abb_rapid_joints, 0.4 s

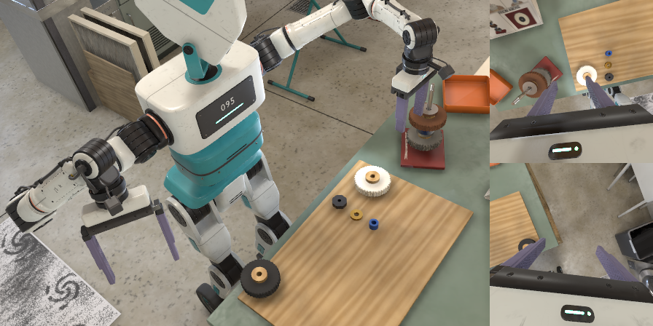R joints 144 81 -100 112 98 -116 54, 367 -443 339, 31 -14 -94, -42 -91 0, 128. L joints 125 47 -111 80 112 -99 30, 502 321 267, 0 -1 -100, 0 -100 1, 71. Torso joints 382. Camera 982 -548 1166, -57 39 -72, 68 72 -15
T_ROB_R: MoveAbsJ [143.6,80.9,-99.5,112.2,97.8,-115.6,54.2], vmax, fine, tool0;
T_ROB_R: g_MoveTo 128.0;
T_ROB_L: MoveAbsJ [125.1,47.4,-111.1,80.4,112.0,-99.0,30.5], vmax, fine, tool0;
T_ROB_L: g_MoveTo 71.1;
Set_torso [381.6];

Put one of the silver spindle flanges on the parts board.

T_ROB_R: MoveAbsJ [143.7,80.8,-99.5,112.1,97.8,-115.7,54.2], vmax, fine, tool0;
T_ROB_L: MoveAbsJ [128.8,52.9,-111.0,74.9,109.2,-106.0,20.4], vmax, fine, tool0;
